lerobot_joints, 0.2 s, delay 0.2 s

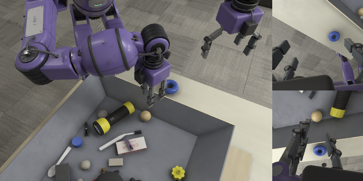R joints 118 39 -62 99 82 -101 152, 585 82 135, 0 0 -100, -93 -36 0, 46. L joints 95 88 -24 103 97 -115 42, 592 325 279, 0 0 -100, 0 -100 0, 128. Torso joints 160. Camera 1014 -107 756, -59 19 -79, 30 96 1
{"right_j1.pos": 118.1, "right_j2.pos": 39.3, "right_j3.pos": -61.9, "right_j4.pos": 98.8, "right_j5.pos": 82.3, "right_j6.pos": -101.3, "right_j7.pos": 152.3, "right_grip.pos": 36, "left_j1.pos": 95.3, "left_j2.pos": 88.0, "left_j3.pos": -24.1, "left_j4.pos": 103.3, "left_j5.pos": 96.9, "left_j6.pos": -115.0, "left_j7.pos": 41.7, "left_grip.pos": 100, "t1.pos": 159.5}

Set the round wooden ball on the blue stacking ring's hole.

{"right_j1.pos": 115.4, "right_j2.pos": 41.5, "right_j3.pos": -65.0, "right_j4.pos": 97.8, "right_j5.pos": 80.1, "right_j6.pos": -97.1, "right_j7.pos": 152.1, "right_grip.pos": 36, "left_j1.pos": 95.4, "left_j2.pos": 88.0, "left_j3.pos": -24.1, "left_j4.pos": 103.4, "left_j5.pos": 96.9, "left_j6.pos": -115.1, "left_j7.pos": 41.8, "left_grip.pos": 100, "t1.pos": 159.0}
